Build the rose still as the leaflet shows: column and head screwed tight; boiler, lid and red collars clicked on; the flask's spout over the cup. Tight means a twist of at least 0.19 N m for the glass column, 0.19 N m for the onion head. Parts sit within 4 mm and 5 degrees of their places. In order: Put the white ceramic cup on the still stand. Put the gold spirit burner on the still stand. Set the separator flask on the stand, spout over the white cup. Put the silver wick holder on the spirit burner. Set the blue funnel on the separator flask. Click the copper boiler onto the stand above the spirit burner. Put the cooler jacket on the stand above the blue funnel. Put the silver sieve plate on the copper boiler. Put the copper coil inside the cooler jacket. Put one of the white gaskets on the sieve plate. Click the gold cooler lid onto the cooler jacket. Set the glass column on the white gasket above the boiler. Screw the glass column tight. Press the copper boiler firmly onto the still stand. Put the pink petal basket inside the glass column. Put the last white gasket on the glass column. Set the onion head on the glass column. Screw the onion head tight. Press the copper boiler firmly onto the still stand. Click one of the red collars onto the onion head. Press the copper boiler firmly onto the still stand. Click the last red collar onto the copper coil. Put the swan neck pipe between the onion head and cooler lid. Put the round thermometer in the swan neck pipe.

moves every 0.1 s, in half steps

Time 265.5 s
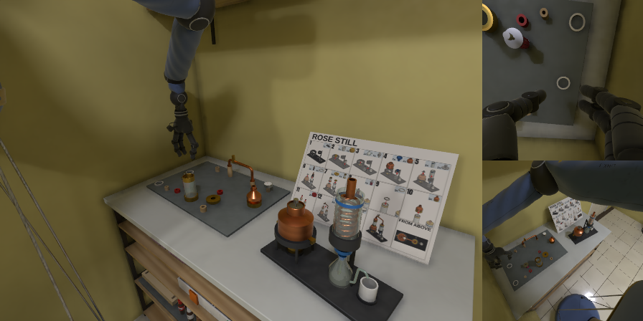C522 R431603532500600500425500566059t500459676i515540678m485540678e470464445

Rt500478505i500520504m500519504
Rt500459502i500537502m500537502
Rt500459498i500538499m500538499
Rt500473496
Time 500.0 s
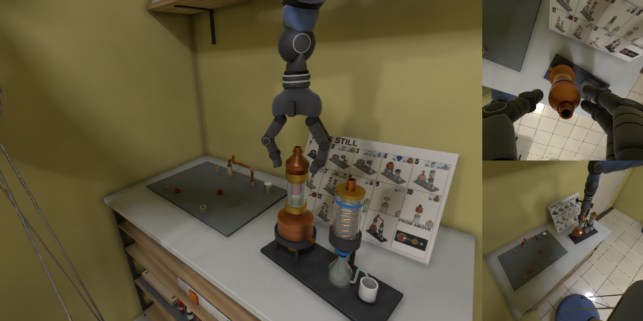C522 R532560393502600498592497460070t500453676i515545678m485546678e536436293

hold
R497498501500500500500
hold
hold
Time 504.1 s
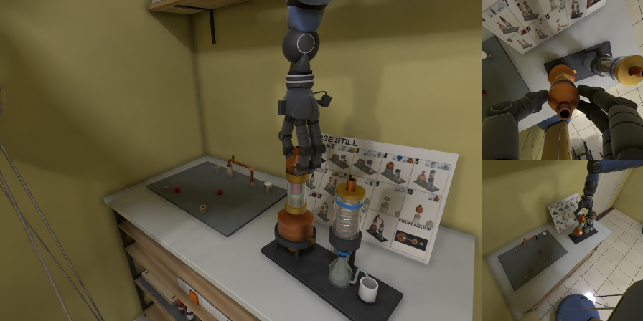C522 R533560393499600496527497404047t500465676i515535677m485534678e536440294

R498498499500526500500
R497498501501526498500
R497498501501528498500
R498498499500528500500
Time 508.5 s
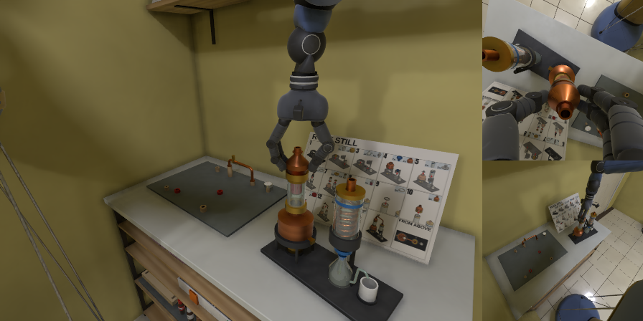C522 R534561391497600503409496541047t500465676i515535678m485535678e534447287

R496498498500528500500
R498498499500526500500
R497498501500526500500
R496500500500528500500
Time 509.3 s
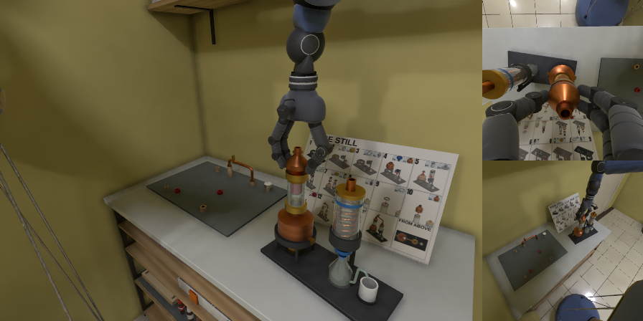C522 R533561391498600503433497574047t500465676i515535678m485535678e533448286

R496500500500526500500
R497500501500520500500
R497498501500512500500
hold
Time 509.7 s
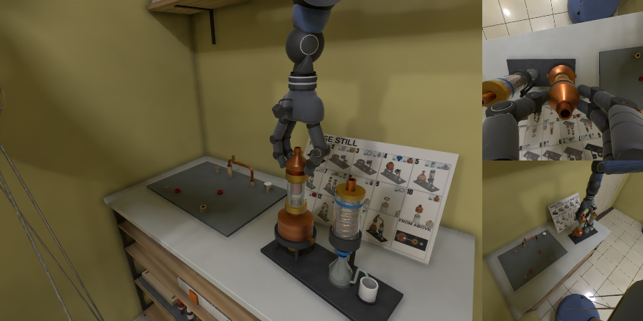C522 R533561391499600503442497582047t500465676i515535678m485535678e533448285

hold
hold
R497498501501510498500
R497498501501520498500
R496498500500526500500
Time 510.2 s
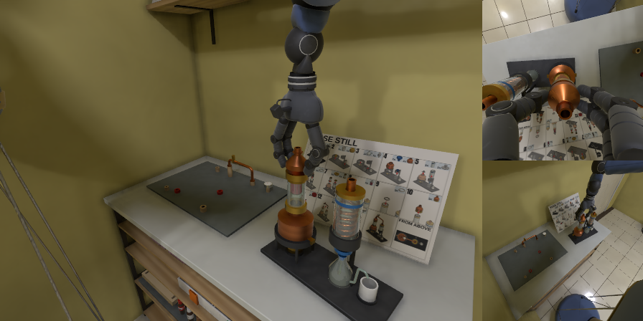C522 R533561391499600503449497586047t500465676i515535677m485535678e533448285

R497498501500528500500
R497498501500528500500
R496498500500526500500
R496498500500526500500
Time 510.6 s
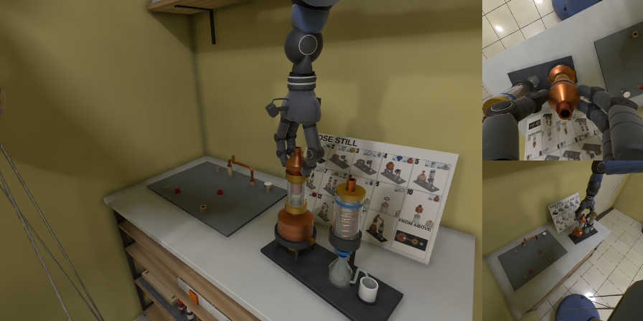C522 R533561391500600503467497594047t500465676i515535678m485535678e533449285

R497498501500526500500
R497500501500526500500
R496500500500528500500
R496498500500528500500
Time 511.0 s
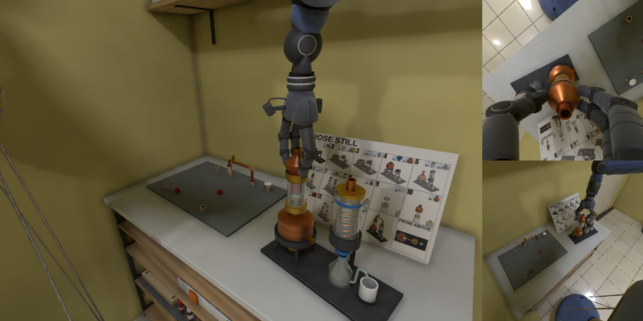C522 R533561391500600503486497599047t500465676i515535677m485535678e533449285

R497498501500526500500
R497498501501526498500
R497498501501526498500
R496498500500528500500
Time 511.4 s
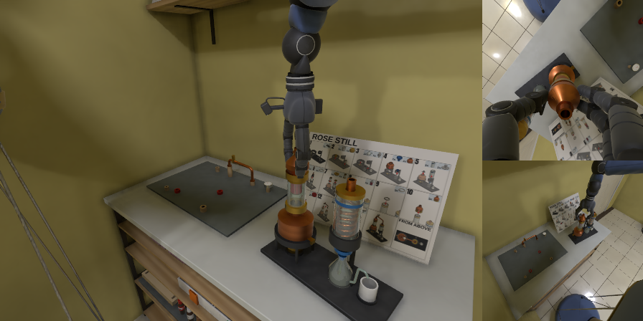C522 R533561391502600503506496600047t500465676i515535678m485535678e533450285

R496498500500528500500
R497498501500526500500
R497498501500526500500
R497500501500526500500
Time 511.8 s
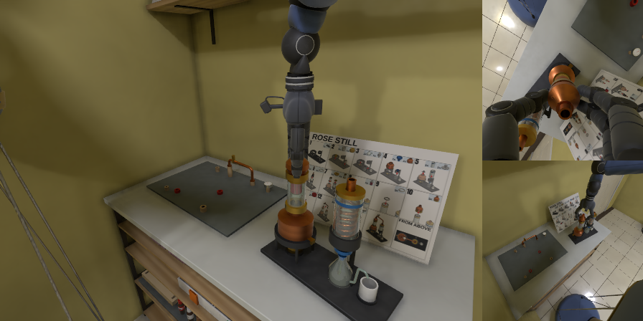C522 R533561391502600503526497597047t500465676i515535678m485535678e533451285

R496498500500526500500
R497498501500528500500
R497498501500528500500
R497498501501526498500
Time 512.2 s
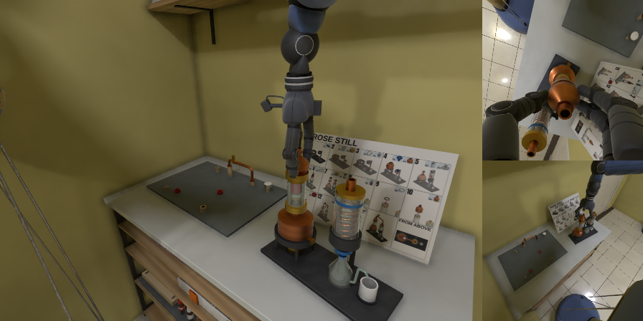C522 R532561391502600502545497589047t500465676i515535677m485534678e533451285

R497498501501526498500
R497498501500528500500
R497498501500528500500
R497498501500526500500
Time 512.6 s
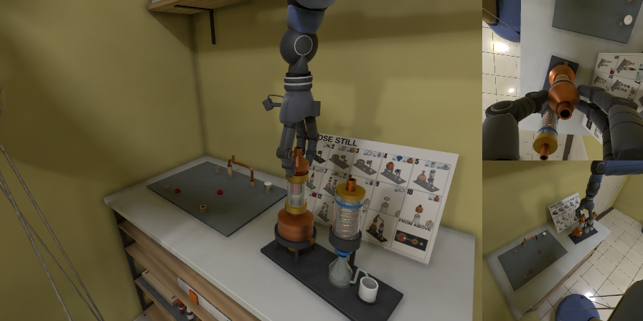C522 R532561391503600502562497579047t500465676i515535677m485534678e533452286

R497500501500526500500
R497500501500526500500
R497498501500526500500
R497498501500528500500
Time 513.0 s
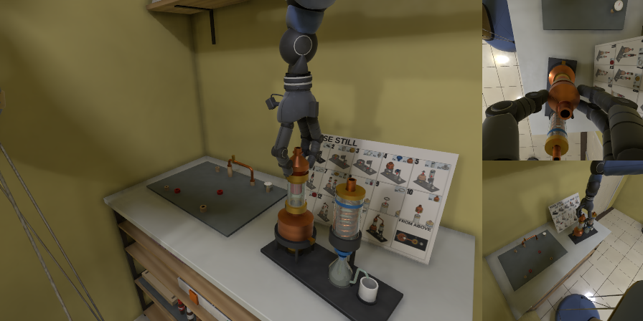C522 R532561392503600501576497565047t500465676i515535677m485534678e533452286

R497498501501528498500
R496498500501526498500
R496500500500524500500
R497498501500516500500
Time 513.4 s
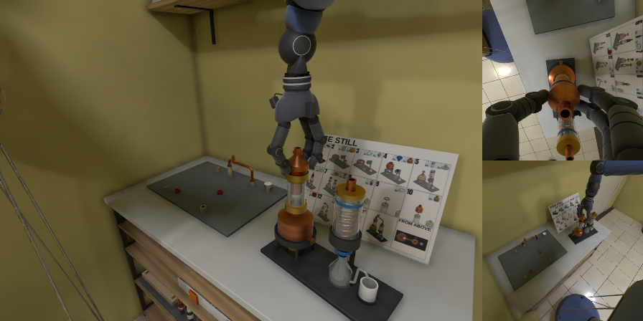C522 R532561392503600501587497549047t500465676i515535677m485534678e533453286

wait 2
Rt500512497i500491498m500491498
Rt500504499i500497499m500497499
Rt500499500i500501500m500501500
Rt500498500i500502500m500502500
Rt500497500i500503500m500503500
Rt500496500i500505500m500504500
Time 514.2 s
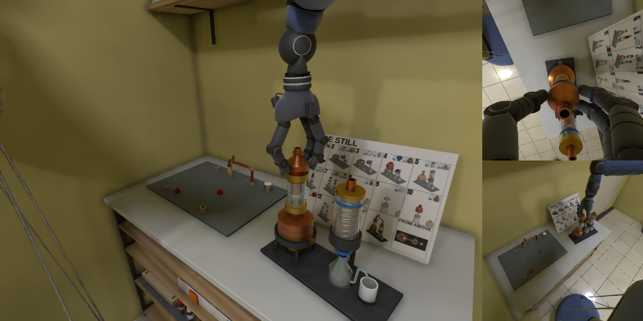C522 R532561392503600501588497547052t500462676i515537677m485536678e533453287

Rt500490500i500510500m500509500
Ri500507500
Rt500494500
hold
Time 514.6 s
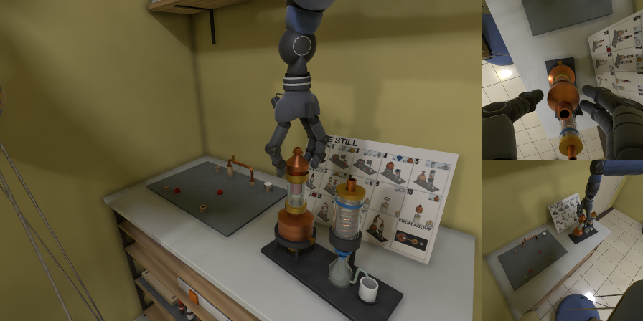C522 R532561392503600501588497547069t500453676i515545677m485545678e533453287

hold
hold
R496498498500486500500i500501501e501488503
R496496498500468500500e503478499
R498496499500446500500e500484496
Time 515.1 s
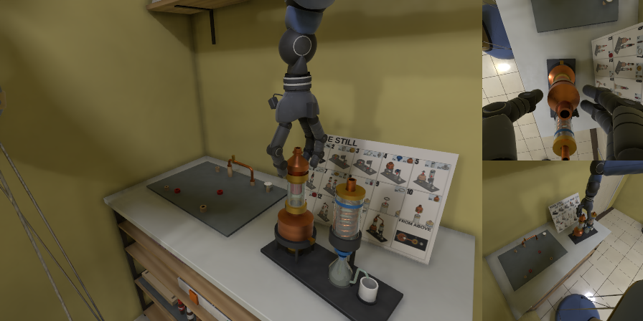C522 R532561392503600501580497560070t500453676i515546678m485545678e533450287

R498496499500428500500e498494490
R498496499500414500500e498494490
R497498496500408500500e498498490
R499496497500406500500e497496492
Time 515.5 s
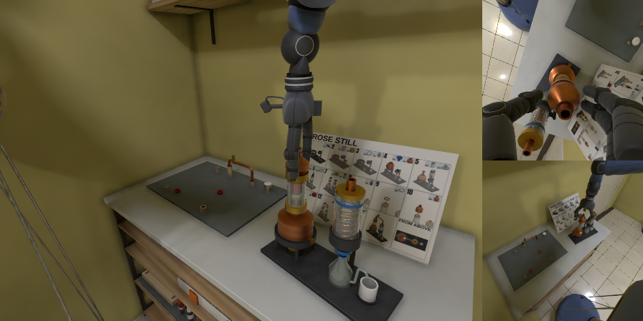C522 R532561391502600503528497596070t500453676i515546678m485545678e533449286

R498496499500404500500e498496495
R499496502501404498500e499496497
R497498501501402498500e499498497
R500496500500404500500e500496500
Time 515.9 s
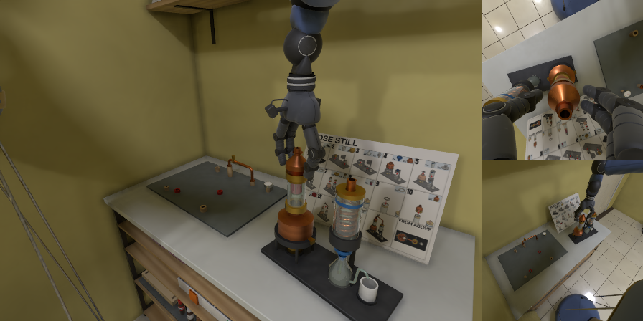C522 R533561391500600504458497591070t500453676i515546678m485545678e533448285

R500496500500404500500
R497498501500404500500
R497496501500404500500
R497496501500404500500
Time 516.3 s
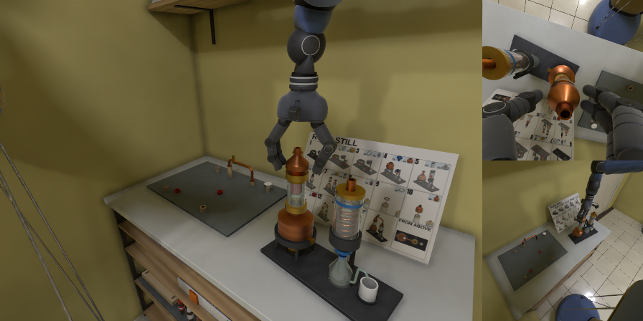C522 R534561391497600502408496540070t500453676i515546678m485545678e533448286

R499496502500406500500e504494511
R497498501501412498500e504492511
R496496503501418498500
R496496503500438500500
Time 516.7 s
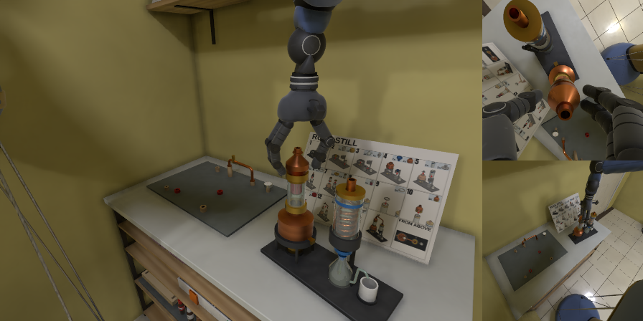C522 R534561392496600501402497479070t500453676i515546678m485545678e534446288

R496496503500460500500
R496498500500480500500
hold
hold
hold
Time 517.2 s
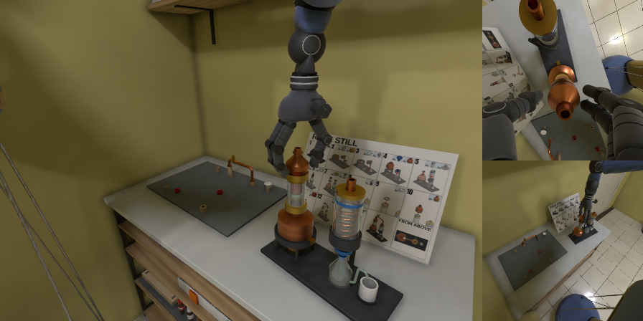C522 R534561392496600500406496466070t500453676i515546678m485545678e534447289

Rt500502500i500499499m500499500
R496494500t500506500i500495499m500495500
Rt500505501i500495500
Rt500505500i500495500
Rt500505500i500495500m500496500
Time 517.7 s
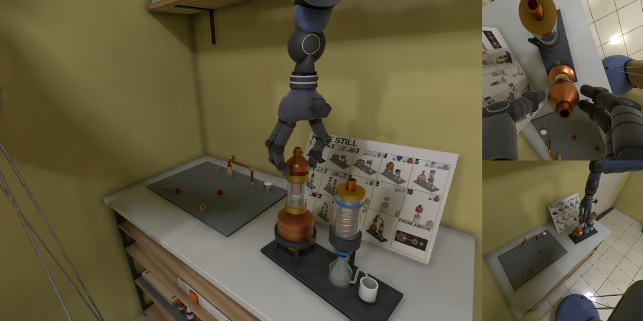C522 R534561392496600500406496466060t500458677i515541678m485541678e534446289

Rt500505500i500495500m500496500
Rt500505500i500495500m500495500
Rt500505500i500496500m500496500
Rt500499500i500496500m500496500
Rt500499500i500501500m500496500
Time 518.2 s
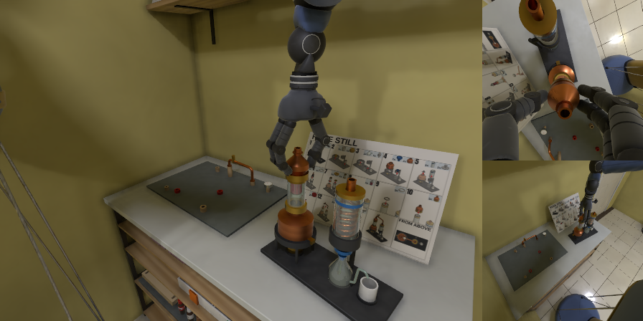C522 R534561392496600500406496466052t500461677i515536678m485535678e534446289

Rt500506499i500497500m500497500
R498498499t500514497i500492499m500493499
Rt500520495i500487497m500489497
Ri500486497m500487497
Rt500519495i500485497m500486497
R496498498500508500500
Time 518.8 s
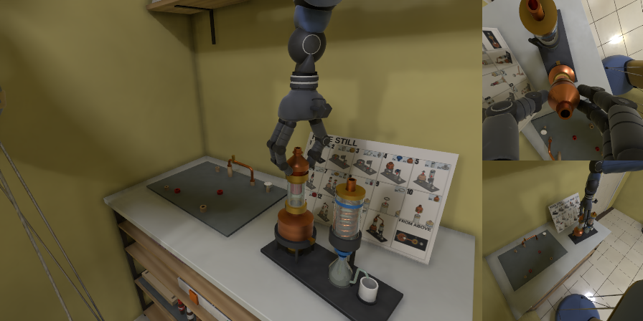C522 R534561392496600500406496466048t500464676i515535678m485535678e534446289

R496498498500518500500
R496498498500524500500
R496498498500524500500
R496498498498524499500
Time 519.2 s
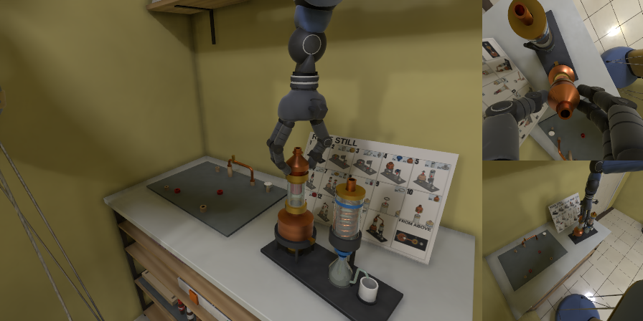C522 R534561392496600501402496481048t500464676i515535678m485535678e534447288

R496500498499524497500
R496500500501524498500
R496498498500524500500
R496498498500524500500
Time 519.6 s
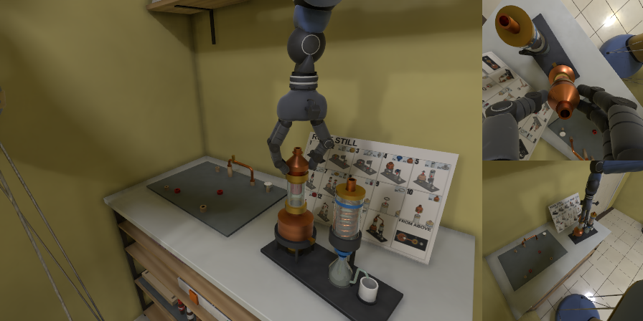C522 R534561391497600501400497499048t500464676i515535678m485535678e534447288

R498498499500524500500
R496498498500524500500
R496498498500524500500
R496500498500522500500
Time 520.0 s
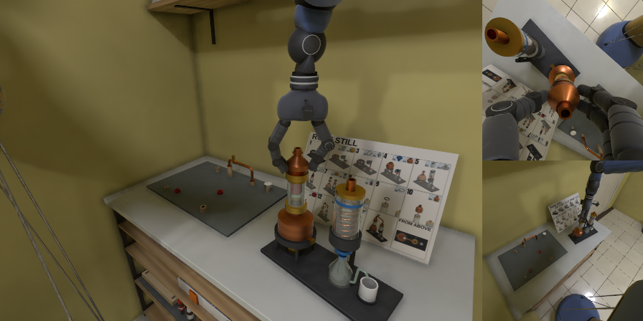C522 R534561391497600502401496516048t500464676i515535678m485535678e534448287

R496500498500522500500
R496498498500524500500
R496498498500524500500
R496498500501524498500
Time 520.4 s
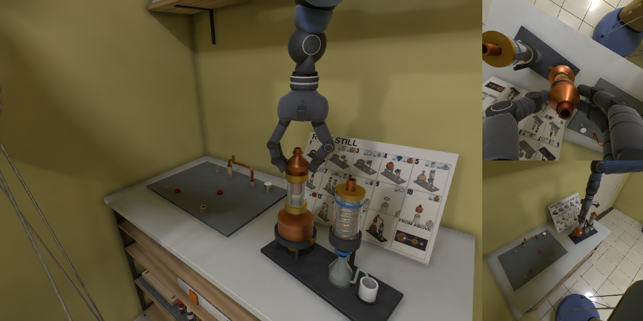C522 R534561391497600502406496533048t500464676i515535678m485535678e533448286

R496498500499524497500
R496498498500524500500
R497498501500524500500
R498498499500524500500
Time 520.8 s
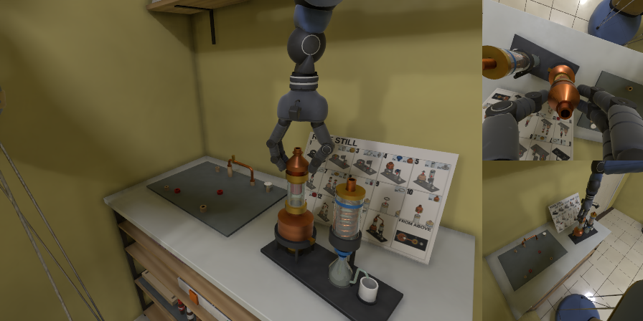C522 R534561391498600503413496549048t500464676i515535678m485535678e533449286

R496498498500522500500
R496500498500522500500
R496500500500524500500
R496498500498524499500
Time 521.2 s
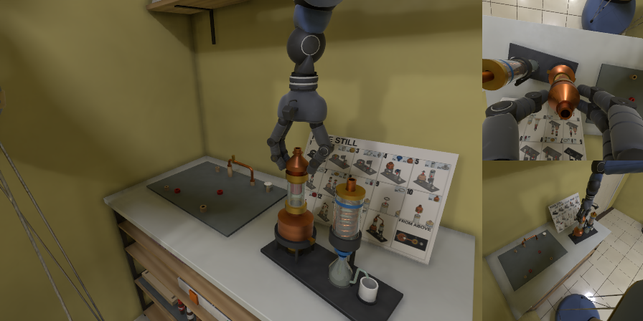C522 R533561391498600503423496563048t500464676i515535678m485535678e533449285

R496498500498524499500
R496498500500524500500
R496498498500524500500
R496498498500522500500
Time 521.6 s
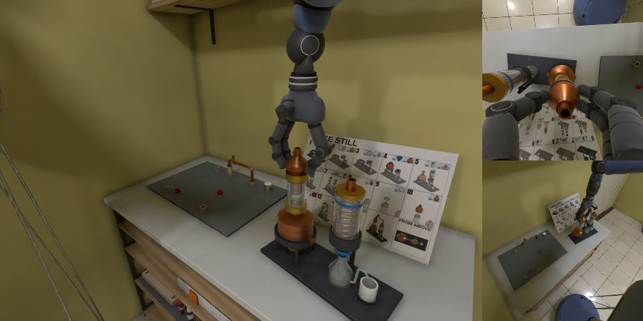C522 R533561391498600503435496576048t500464676i515535678m485535678e533450285

R496498500501522498500
R496498500501524498500
R496498500500524500500
R496500500500518500500
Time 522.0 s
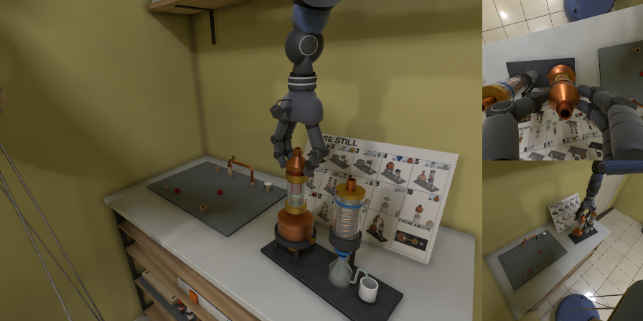C522 R533561391499600504449496586048t500464676i515535678m485535678e533450284

R497496501500496500500
hold
hold
hold
hold
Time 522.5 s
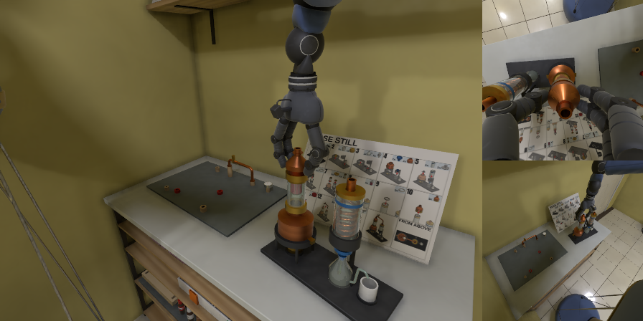C522 R533561391499600504448496585048t500464676i515535678m485535678e533450284

R496496498501502498500
R496496498501504498500
R497496501500506500500
R497496501500506500500
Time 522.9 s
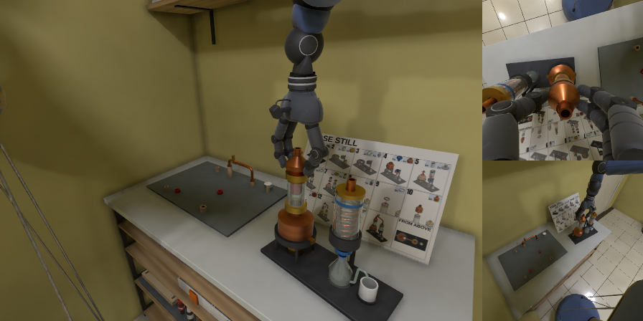C522 R533561391499600504450496587048t500464676i515535678m485535678e532450284

R496496500500506500500
R496496500500506500500
R497496501500508500500
R498498499500508500500
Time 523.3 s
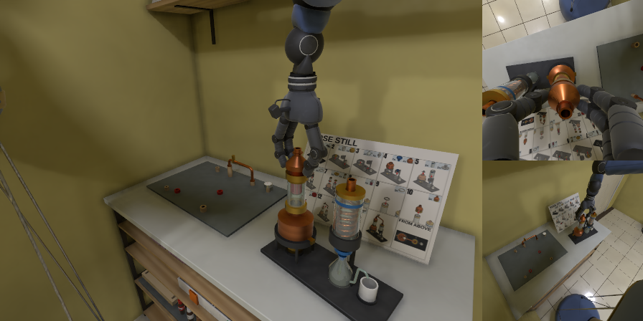C522 R533561391499600504454496589048t500464676i515535678m485535678e532450284

hold
R496496498498504499500
hold
R497498501500504500500
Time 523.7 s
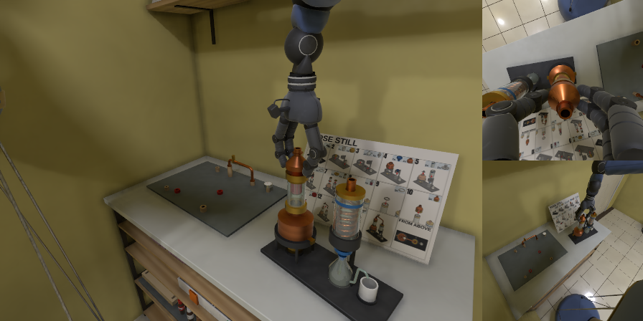C522 R533561391500600504456497590048t500464676i515535678m485535678e533450284

hold
R498496499501504498500
hold
R497498501500504500500
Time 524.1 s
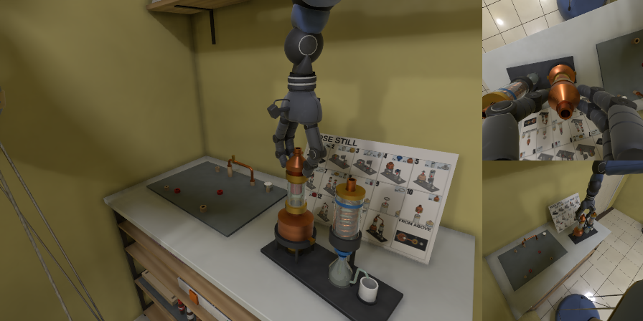C522 R533561391500600504457496590048t500464676i515535678m485535678e532450284

R497498501500506500500
hold
R496496500500504500500
R496496500500504500500
